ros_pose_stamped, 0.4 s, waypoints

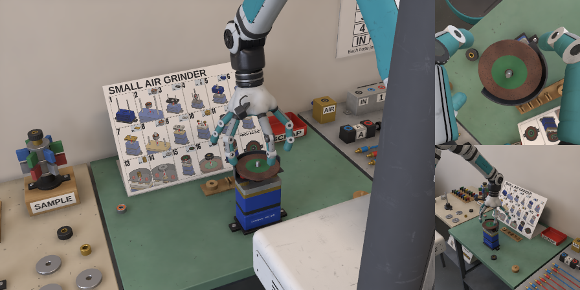R 531 28 207, -21 0 -98, 98 -2 -21, 158, tips 0 -71 146, 64 -21 147, 68 93 131, -69 95 129, -64 -21 146. Base. Camera -272 417 775, 80 -29 -53, -37 -93 -5
pose: {position: {x: 0.5310, y: 0.0283, z: 0.2072}, orientation: {x: -0.712, y: -0.694, z: 0.074, w: 0.075}}
gripper: {position: 0.1581}
thumb: {thumb_x: 0.0000, thumb_y: -0.0711, thumb_z: 0.1462}
index: {index_x: 0.0642, index_y: -0.0210, index_z: 0.1467}
middle: {middle_x: 0.0677, middle_y: 0.0931, middle_z: 0.1307}
ring: {ring_x: -0.0693, ring_y: 0.0950, ring_z: 0.1292}
little: {little_x: -0.0638, little_y: -0.0207, little_z: 0.1465}
base: {forward: 0.0000, left: 0.0000, turn_left: 0.000}

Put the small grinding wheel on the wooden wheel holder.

pose: {position: {x: 0.5331, y: 0.0289, z: 0.1866}, orientation: {x: -0.712, y: -0.694, z: 0.073, w: 0.075}}
gripper: {position: 0.1579}
thumb: {thumb_x: 0.0000, thumb_y: -0.0697, thumb_z: 0.1463}
index: {index_x: 0.0646, index_y: -0.0214, index_z: 0.1466}
middle: {middle_x: 0.0691, middle_y: 0.0945, middle_z: 0.1297}
ring: {ring_x: -0.0694, ring_y: 0.0951, ring_z: 0.1291}
little: {little_x: -0.0646, little_y: -0.0209, little_z: 0.1464}
base: {forward: 0.0000, left: -0.0001, turn_left: 0.000}
